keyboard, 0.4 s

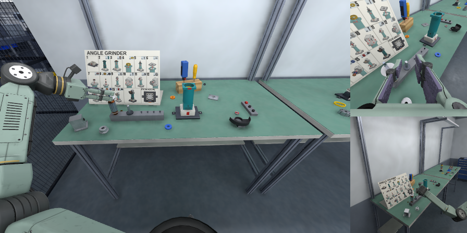R -304 278 505, 60 53 60, 68 5 -73, 32. Base. Head 9 39. Camera 479, 0 63 78, 100 0 0

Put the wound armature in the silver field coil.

> a54 f13 w28 i8 q2 l12 x2
